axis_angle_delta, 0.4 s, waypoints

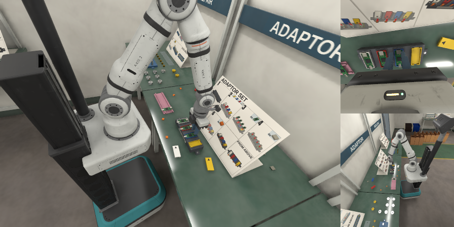R 394 -149 860, 0 0 -100, -20 -98 0, 20. Base. Camera -18 -500 1480, 40 59 -70, 86 -51 7

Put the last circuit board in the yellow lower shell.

position: 0.1 14.1 2.4; rotation: 0.05 0.16 0.99 1.2; gripper: 2.9
